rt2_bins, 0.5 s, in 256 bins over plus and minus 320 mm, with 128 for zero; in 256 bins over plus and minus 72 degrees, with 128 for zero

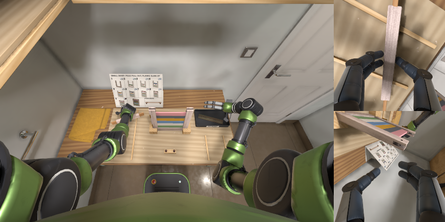R 536 -249 342, 33 88 -35, -33 45 83, 39, tips 0 -29 145, 12 28 146, -12 27 146. L 598 320 48, -7 19 -98, 94 35 0, 24, tips 0 20 145, 12 -21 146, -12 -20 146. Base. Head 0 60. Camera 101 0 1042, 49 0 -87, 0 -100 0

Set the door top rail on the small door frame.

0 128 128 128 128 128 128 175 128 128 128 128 128 128 128 128 128 128 128 128 128 128 128 250 128 121 125 128 133 126 128 134 126 128 128 128 128 128
